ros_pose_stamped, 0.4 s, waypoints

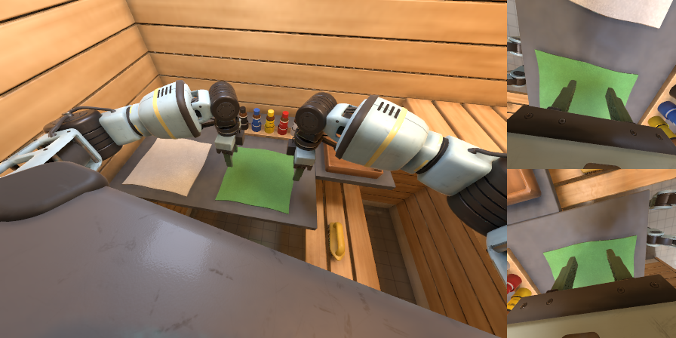R 509 2 893, -1 -1 -100, -98 -18 1, 55. L 494 222 886, 1 1 -100, 99 15 1, 55. Base. Head 20 54. Camera 168 25 1333, 55 20 -81, 34 -94 0
right_pose: {position: {x: 0.5093, y: 0.0023, z: 0.8934}, orientation: {x: 0.768, y: -0.641, z: -0.001, w: 0.004}}
right_gripper: {position: 0.0547}
left_pose: {position: {x: 0.4938, y: 0.2216, z: 0.8857}, orientation: {x: 0.650, y: 0.760, z: 0.005, w: 0.000}}
left_gripper: {position: 0.0552}
base: {forward: 0.0000, left: 0.0000, turn_left: 0.000}
head: {pan: 0.349, tilt: 0.951}

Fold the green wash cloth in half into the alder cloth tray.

right_pose: {position: {x: 0.5171, y: 0.0212, z: 0.8336}, orientation: {x: 0.765, y: -0.644, z: 0.001, w: -0.001}}
left_pose: {position: {x: 0.4878, y: 0.2143, z: 0.8327}, orientation: {x: 0.647, y: 0.762, z: 0.001, w: 0.000}}
